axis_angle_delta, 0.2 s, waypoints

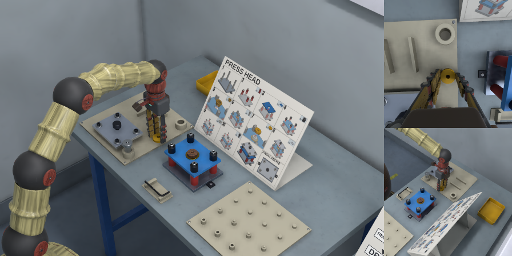R 696 77 24, -1 0 -100, -21 -98 0, 42. Base. Camera -514 -1050 1470, 59 47 -65, 62 -79 -1

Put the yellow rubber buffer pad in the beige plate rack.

position: 0.0 0.0 0.0; rotation: 0.71 -0.67 -0.19 0.3; gripper: 5.8
base: 0.0 0.0 0.0
